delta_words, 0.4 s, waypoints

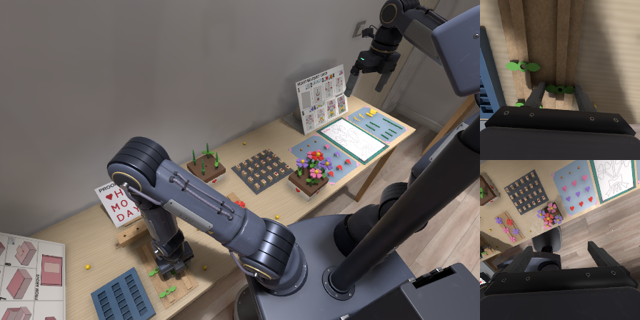R 418 402 710, 0 100 0, 95 0 30, 110. L -176 904 319, 0 100 0, 82 0 57, 59. Base. Camera 924, 3 73 69, 100 -4 0

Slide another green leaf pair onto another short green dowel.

R right 1 tipaway 0 L up 12 away 4 tipaway 0 close 5 B500500500
